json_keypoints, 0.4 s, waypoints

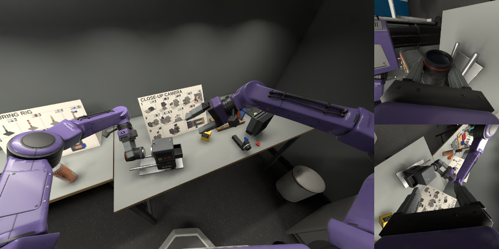R 472 -49 1197, 0 82 -57, 0 57 82, 82. L 470 249 998, -77 -31 -56, 57 8 -82, 58. Base. Camera 134 -2 1535, 70 -3 -71, -4 -100 0
{"right": {"points": [471.8, -147.2, 1265.6, 471.4, -78.2, 1154.9, 471.8, -19.5, 1238.8]}, "left": {"points": [562.0, 286.4, 1066.1, 492.6, 252.2, 966.4, 447.8, 246.3, 1030.5]}, "base": [0.0, 0.0, 0.000]}

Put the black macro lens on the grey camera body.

{"right": {"points": [469.8, -148.0, 1266.3, 469.5, -78.9, 1155.6, 469.7, -20.3, 1239.7]}, "left": {"points": [566.3, 265.4, 1061.2, 492.3, 232.8, 966.1, 454.1, 227.1, 1022.5]}}
